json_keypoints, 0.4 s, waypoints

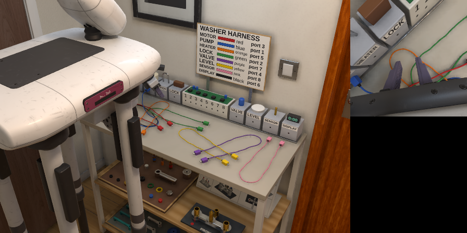R 771 222 88, 41 -25 -88, -52 -85 -1, 30. Base. Camera -544 -790 965, 70 49 -52, 57 -82 -1
{"arm": {"points": [721.5, 251.8, 193.0, 784.1, 243.5, 88.0, 758.3, 201.0, 87.7]}, "base": [0.0, 0.0, 0.000]}

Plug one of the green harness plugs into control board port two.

{"arm": {"points": [704.5, 135.9, 191.2, 754.1, 98.3, 85.7, 710.8, 73.9, 85.7]}}
